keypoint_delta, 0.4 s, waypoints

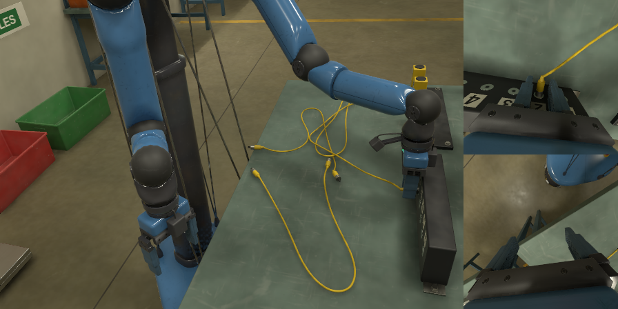R -188 641 613, 0 100 0, 66 0 75, 94. L 365 676 800, 0 100 0, 30 0 95, 32. Base. Camera 1530, -6 55 83, 99 10 0

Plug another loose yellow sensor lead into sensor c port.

L498486501500500499500500499 B500500500
